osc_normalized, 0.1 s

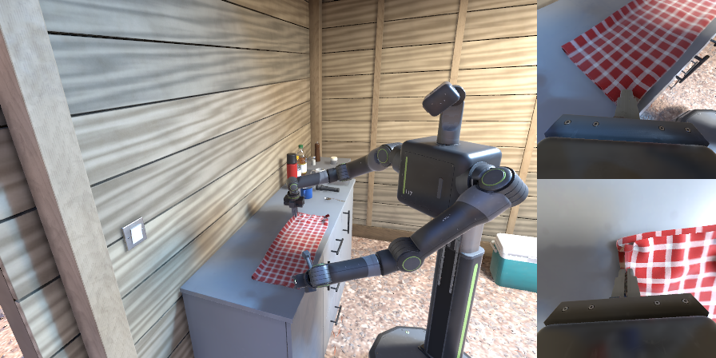R 354 -683 27, -10 -14 -98, -71 70 -2, 2. L 604 -144 18, 5 -75 -66, -99 4 -11, 0. Camera 1047 769 830, -33 -88 -34, -93 37 -6

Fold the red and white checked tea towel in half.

[0.018, -0.034, 0.004, -0.024, -0.020, 0.012, 1.00, 0.000, 0.000, 0.000, 0.000, 0.000, 0.000, 1.00]
